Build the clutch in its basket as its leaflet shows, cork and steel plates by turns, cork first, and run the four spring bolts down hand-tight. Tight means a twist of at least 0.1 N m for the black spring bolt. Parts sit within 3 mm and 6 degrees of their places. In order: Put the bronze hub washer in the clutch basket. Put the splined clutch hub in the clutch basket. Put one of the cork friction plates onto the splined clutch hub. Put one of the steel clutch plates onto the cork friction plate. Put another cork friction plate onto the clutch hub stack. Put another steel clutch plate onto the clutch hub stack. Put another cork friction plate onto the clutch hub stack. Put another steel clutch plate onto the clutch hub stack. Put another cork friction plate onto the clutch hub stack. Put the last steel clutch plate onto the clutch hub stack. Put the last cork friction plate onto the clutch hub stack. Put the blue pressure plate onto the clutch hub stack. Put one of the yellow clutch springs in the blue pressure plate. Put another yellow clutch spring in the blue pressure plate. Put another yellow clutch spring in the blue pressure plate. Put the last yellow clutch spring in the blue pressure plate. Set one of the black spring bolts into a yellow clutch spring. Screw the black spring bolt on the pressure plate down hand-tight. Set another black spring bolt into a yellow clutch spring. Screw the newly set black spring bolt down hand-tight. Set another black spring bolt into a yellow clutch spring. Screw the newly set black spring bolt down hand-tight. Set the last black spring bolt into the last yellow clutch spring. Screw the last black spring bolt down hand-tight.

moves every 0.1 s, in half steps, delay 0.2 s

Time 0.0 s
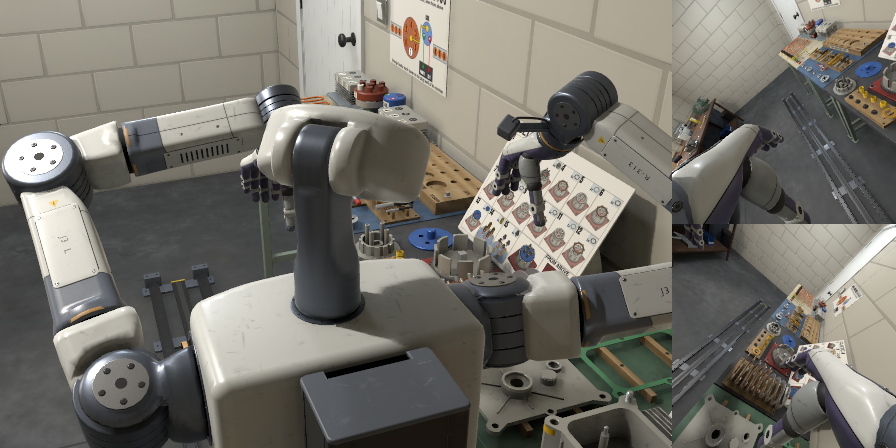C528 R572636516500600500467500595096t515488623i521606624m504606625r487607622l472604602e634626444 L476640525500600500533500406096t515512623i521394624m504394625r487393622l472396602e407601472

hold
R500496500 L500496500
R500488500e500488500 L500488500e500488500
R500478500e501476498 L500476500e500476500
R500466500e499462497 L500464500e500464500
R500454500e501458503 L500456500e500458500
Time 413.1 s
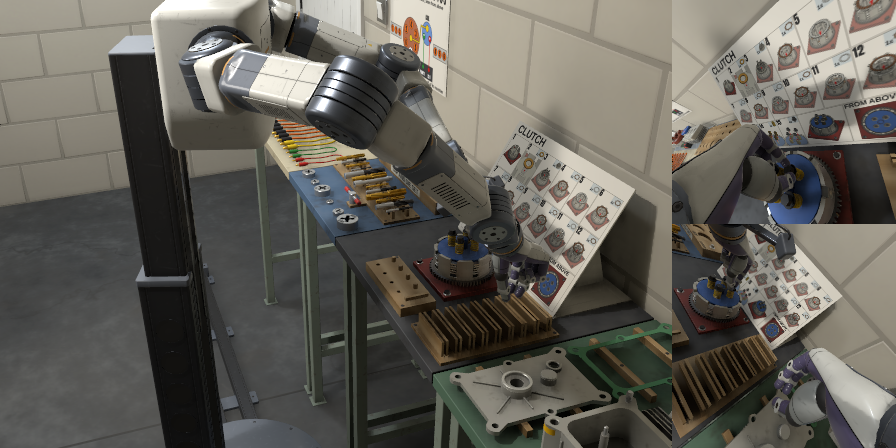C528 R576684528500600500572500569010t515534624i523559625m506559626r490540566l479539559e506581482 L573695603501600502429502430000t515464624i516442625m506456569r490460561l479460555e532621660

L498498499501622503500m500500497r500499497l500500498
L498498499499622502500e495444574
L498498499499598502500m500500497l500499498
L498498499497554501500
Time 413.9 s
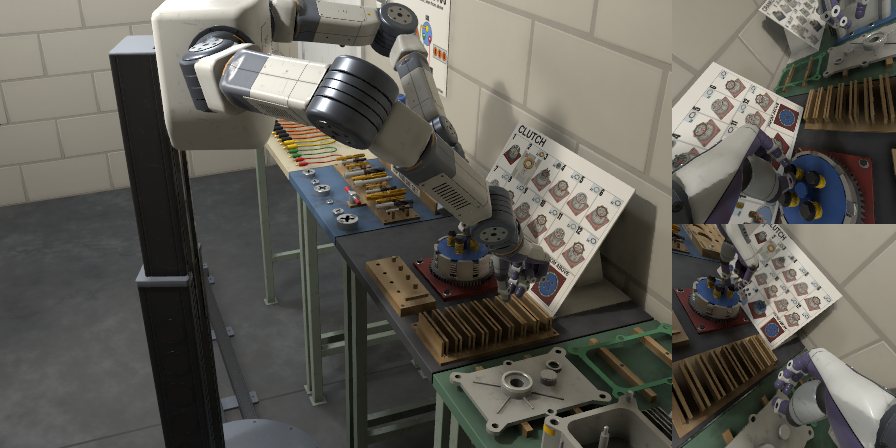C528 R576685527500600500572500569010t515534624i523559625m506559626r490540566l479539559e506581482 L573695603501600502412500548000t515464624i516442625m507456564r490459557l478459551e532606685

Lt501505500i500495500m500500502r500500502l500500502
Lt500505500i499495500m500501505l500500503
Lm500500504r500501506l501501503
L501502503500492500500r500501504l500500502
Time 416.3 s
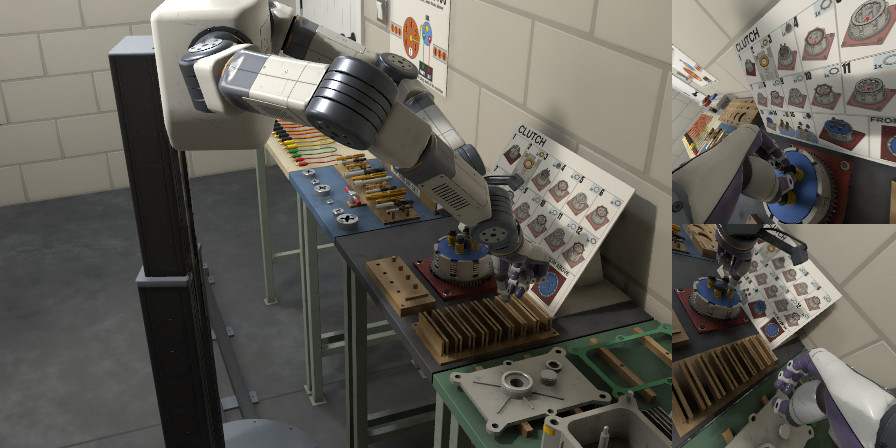C528 R576684527500600500572500569010t515534624i523559625m506559626r490540566l479539559e506581482 L573695603501600502454502411000t515465623i516442626m507457572r491460563l479461558e530625653

L499498497501622503500m500500497r500500497l500500498
L498498499501622503500m500500497r499500497l500500498e500448591
L498500499501624503500
L497500498499614502500m500500497r500499498l500499498e496442565
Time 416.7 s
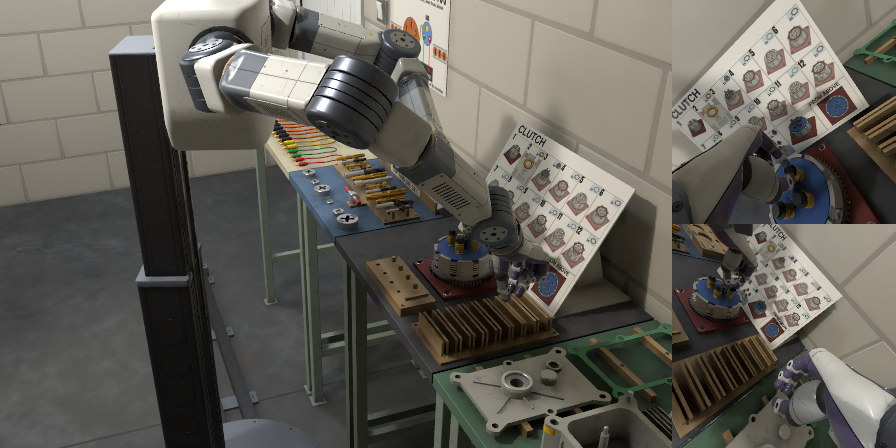C528 R576684527500600500572500569010t515534624i523559625m506559626r490540566l479539559e506581482 L573695603500600502403501475001t515465624i516443625m507457568r491460560l479460555e533616672

L498498499499576502500
Lt502487496i503515495r500499499
Lt501495499i501505499m500500501r499500500
L498500499499498502500t500501500i500499500r500501501l500501501
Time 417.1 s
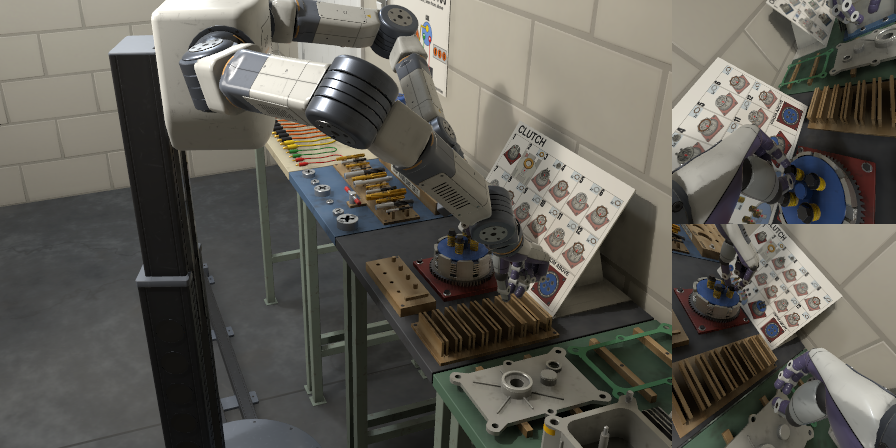C528 R576684528500600500572500569010t515534624i523559625m506559626r490540566l479539559e506581482 L573695603501600503411500546001t515465624i516443626m507456565r490460558l479460552e533606684

Lt500503500i499497500r500501501
L500500500499490502500t500505500i499496499
L500500500500452500500t500506500i499493499m500500502r500500502l500500503
L502502501499410497500t500503500i499493499m500499504r500500505l500500503e500548461
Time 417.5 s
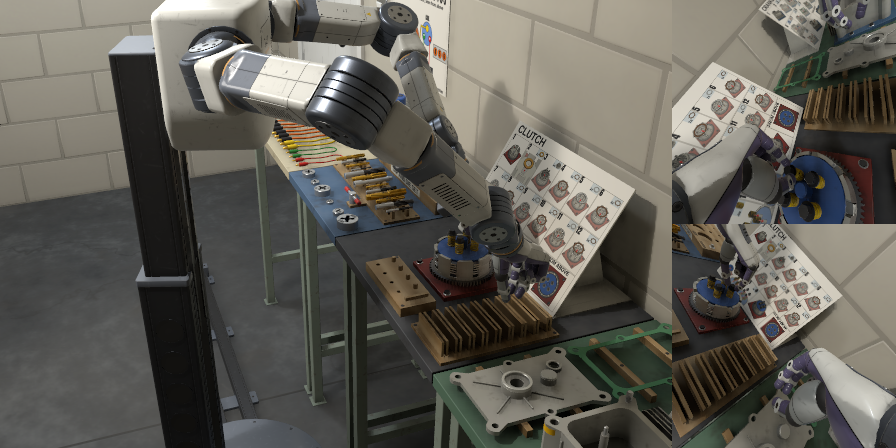C528 R576685527500600500572500569010t515534624i523559625m506559626r490540566l479539559e506581482 L573695603500600502412499548003t515467624i516440626m507456566r490460558l479460553e533605684

L501502498499386497500i500496500m500500504r500499504l501501503
L501500498499378497500m499499504r500500503l501501503e503552416
L498500499501376498500i500501500m499500502r500500502
L500500500501378498500m500500502r500500502l500500502e496544402
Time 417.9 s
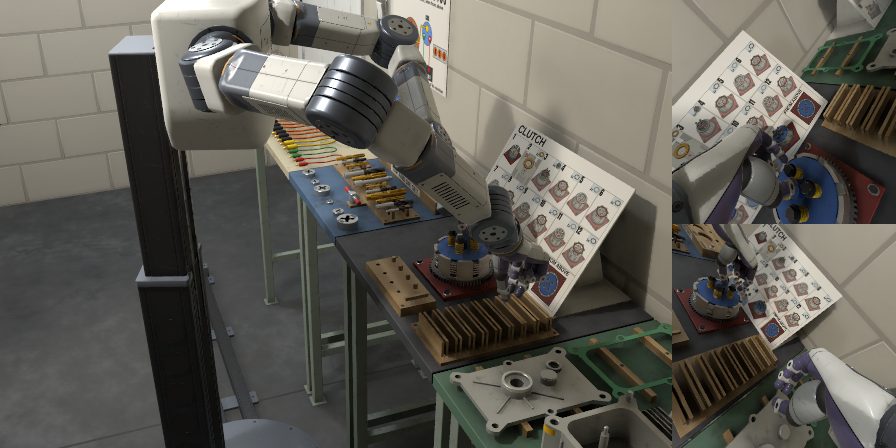C528 R576684528500600500572500569010t515534624i523559625m506559626r490540566l479539559e506581482 L573695603500600501400500501012t515471624i515433625m507456570r490460562l479461556e533613678

L500500500501376498500m500500502r500500502
L500500500501378498500t500497500i500505500m500501503l500499501
L498500499501376498500i501510500m500500502e480532397
L497500501501386498500t500497500i500505500l500500501
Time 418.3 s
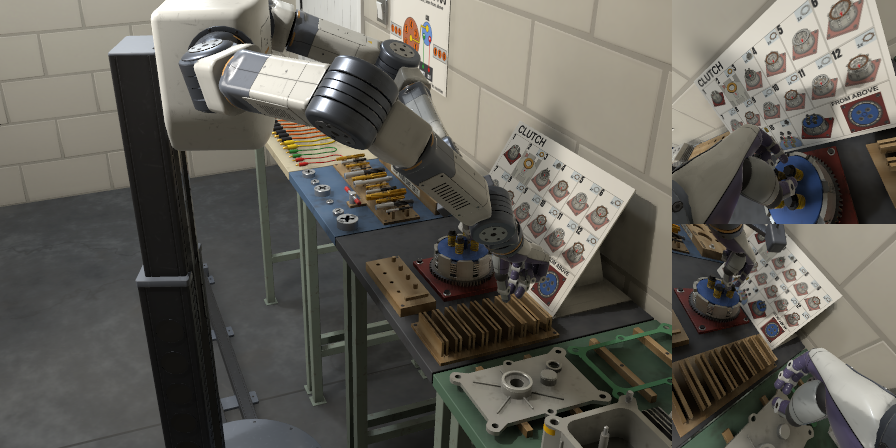C528 R576684527500600500572500569010t515534624i523559625m506559626r490540566l479539559e506581482 L573695603500600500432500427011t515471624i515433625m506456572r490460565l479461559e532622660

L498500499501424498500t500497501i500505500
L497502501503466499500i500501500
L500500500500492500500t500496500
L500500500500506500500t500498499i500504499
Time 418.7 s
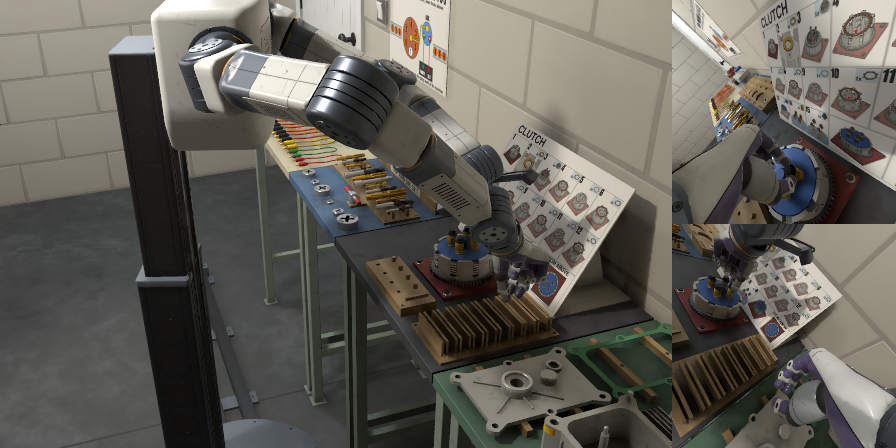C528 R576685527500600500572500569010t515534624i523559625m506559626r490540566l479539559e506581482 L573695603501600501498501400005t515468624i515440626m506456574r490460566l479461560e528627643

L500500500500546500500t501491497i502511497m500500498r500499499l500499499
L500500500502590501500t502485494i503518493m500500497r500500497l501500497e518484571
L500500500501618503500t502481493i504520492m500500497
L500498500501624503500m500500497r500500497l501500497
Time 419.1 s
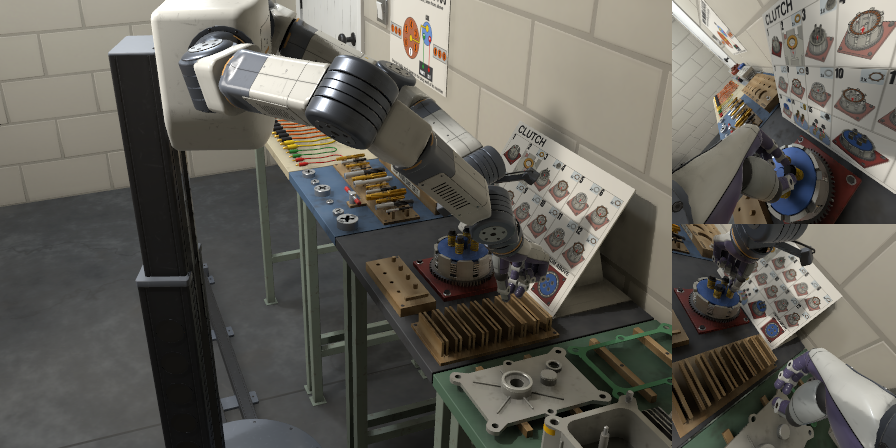C528 R576684527500600500572500569010t515534624i523559625m506559626r490540566l479539559e506581482 L573695603501600501492501400002t515466624i516441626m506456574r490460565l479461560e528627644

L500498500501622503500i503520492m500500497r500500497l501500497e516458598
L501498498501622503500m500500497
L501498498501622503500m500500497r500500497l500500498e507448595
L498498499499622502500
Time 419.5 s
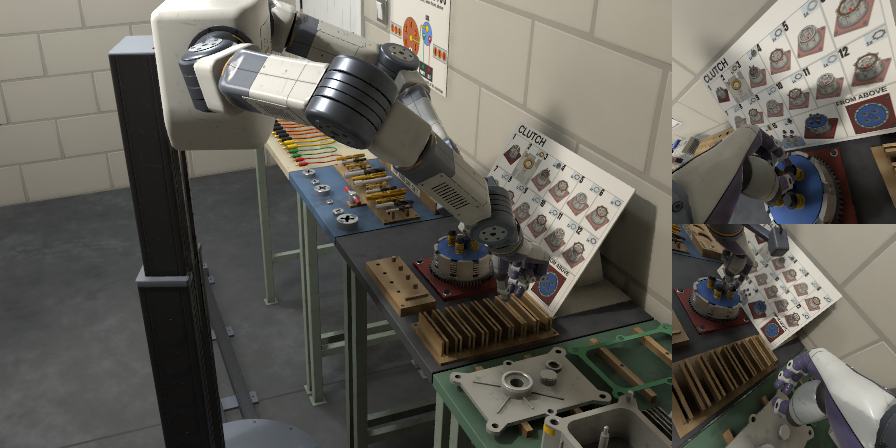C528 R576684528500600500572500569010t515534624i523559625m506559626r490540566l479539559e506581482 L573695603501600502421502438000t514465624i518442625m506456570r491460562l479461556e532621663

L498498499499620502500t504481493m500500497r499499497l500500498e496446581
L498498499499614502500
L498498499499574502500
L498498499499532502500t502486495i503514494m500500498r500499499l500499499
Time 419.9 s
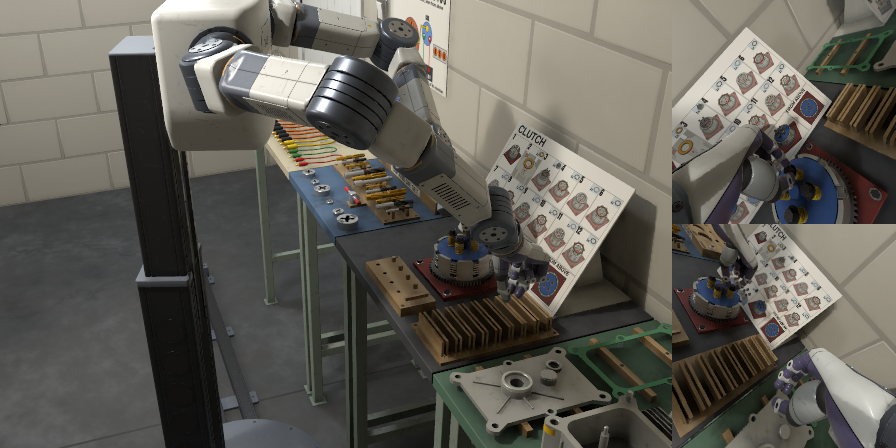C528 R576684527500600500572500569010t515534624i523559625m506559626r490540566l479539559e506581482 L573695603501600502401500517001t515465624i516443625m507456567r491460559l479461554e532611680

Lt500495499i501505499m500499500r501500500l500499500
L499500497499498502500t500501500i500499500m500500501r500500501l500500501
Lt500503500i499497500
L500500500t500505500i499496500
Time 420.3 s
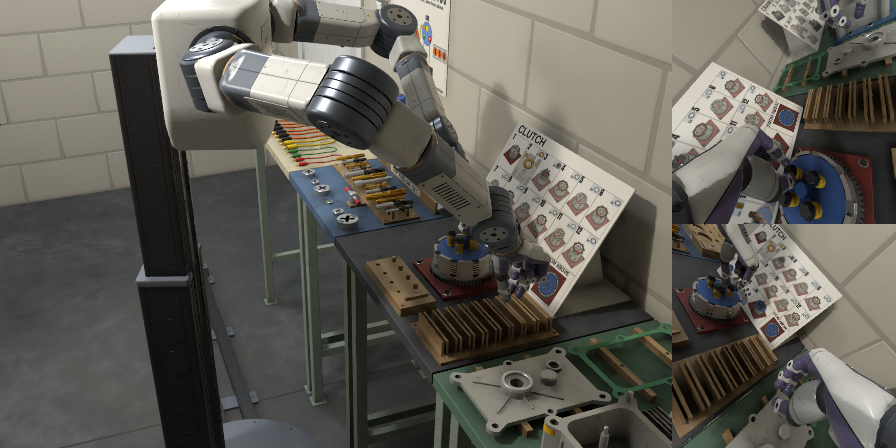C528 R576685527500600500572500569010t515534624i523559625m506559626r490540566l479539559e506581482 L573695603501600502413499549001t515465624i516442625m507456564r490459557l479460552e532607685

Lt500507500i499494499m500500502r500500503l501501502
Lt500504500r500500504l500501504
Li500497500m500500502
L500500500500474500500m500502505r500500502l500500502e502510489
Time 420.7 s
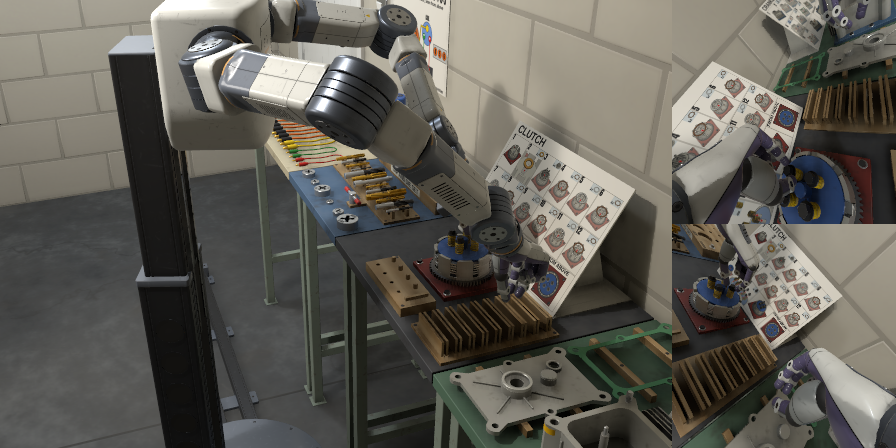C528 R576684527500600500572500569010t515534624i523559625m506559626r490540566l479539559e506581482 L573695603500600502412499548008t515470624i515437626m507456566r490460559l479461554e532607685

L500500500501430498500r500500502l501500502
L499500497499396497500r500500502e503550444
L501500498499380497500m499500502r500500502
L501500498499378497500r500500502l500500501e502548410
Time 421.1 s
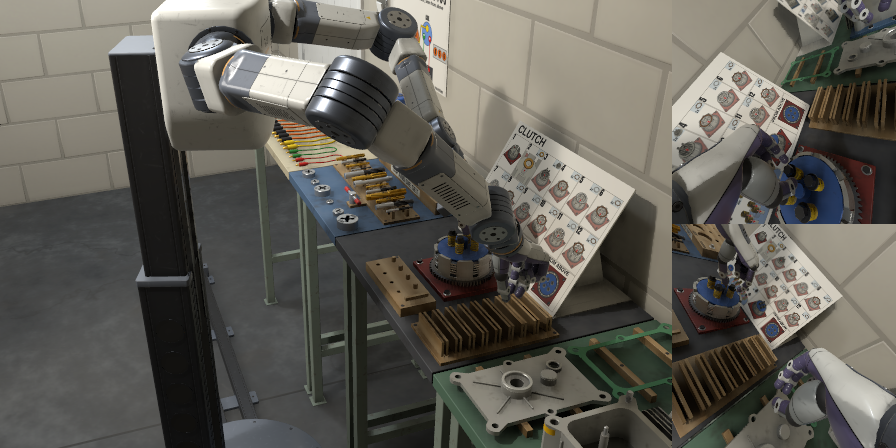C528 R576684528500600500572500569010t515534624i523559625m506559626r490540566l479539559e506581482 L573695603500600502405499530011t515472624i515434626m507458571r490460563l479461557e532609683

L500502500501376498500l500499501
L500500500501376498500m500499501e493544398
L498500499501378498500
L498498499501378498500t500496501i500506500m500499501
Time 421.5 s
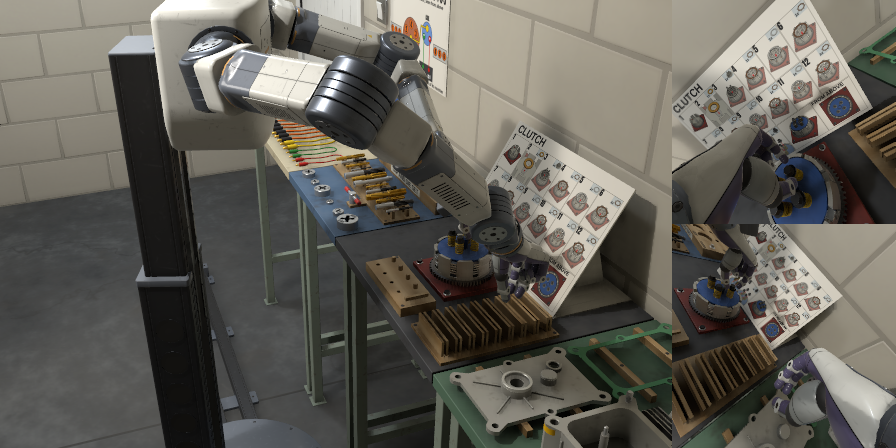C528 R576684527500600500572500569010t515534624i523559625m506559626r490540566l479539559e506581482 L573695603500600500413500451011t515472624i515434626m506458573r490460565l479461559e532620667

L498500499501378498500e479524399
L497502501501402498500t500496500i500506500
L497502501501446498500t500494500i501505500
Lt500494498i501506498
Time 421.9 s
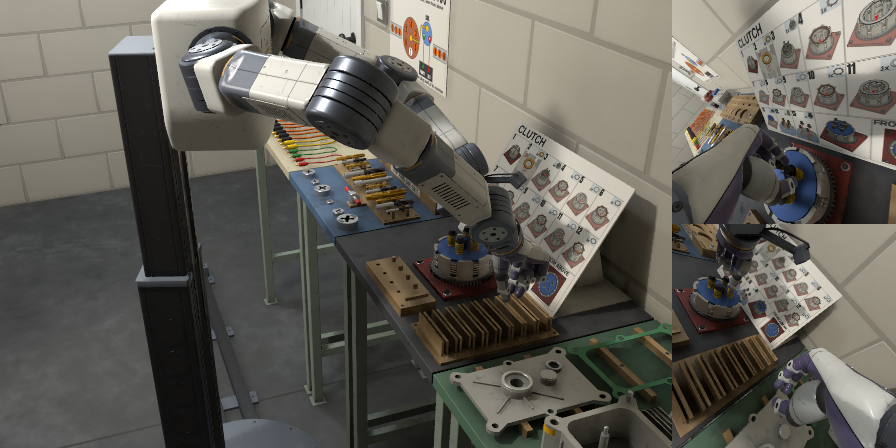C528 R576684527500600500572500569010t515534624i523559625m506559626r490540566l479539559e506581482 L573695603501600500478500403007t515469625i515438626m506457574r490460566l479461559e529627648

L500500500500498500500t501489497i502512496m500500498r500500498l500500498
L500500500502526501500t502483493i503518492m500500497r500500497
L501498498502570501500t502482493m500500497l501500497
L503498499501606503500t501481493i503519493m500500497r500500497e520480584
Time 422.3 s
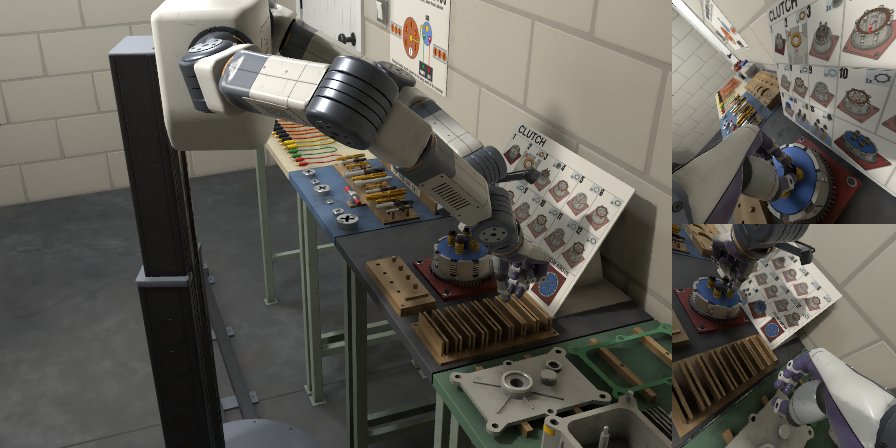C528 R576684527500600500572500569010t515534624i523559625m506559626r490540566l479539559e506581482 L573695603501600501502501400001t515466624i516442625m506457574r490460565l479461559e528627642

L502498501501620503500m500500497r500500497l501499498
L500498500501622503500i503519492m500500497l500500498e520456600
L500498500499622502500t503482493m500500497r500500497l500500498
L500498500501622503500e508450600
